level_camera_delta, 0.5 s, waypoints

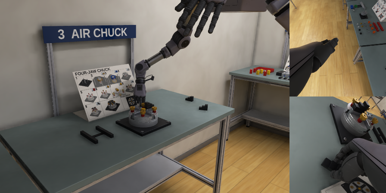R -11 532 1517, 0 98 21, -1 21 -98, 20, tips 15 28 125, 22 64 126, 5 64 126, -11 40 66, -27 38 59. L 141 8 720, -16 87 47, 48 -35 80, 29, tips 55 -104 74, 30 -143 97, 5 -154 102, -20 -144 98, -44 -120 88. Base. Camera 1410, 0 30 95, 100 -1 0

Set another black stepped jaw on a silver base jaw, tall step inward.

R500499500500500500481t505540481i498479492m500481491r500500495l500500497 L500500500500500500499t500500500i500500501m500500500r500500500l500498497 B500500500
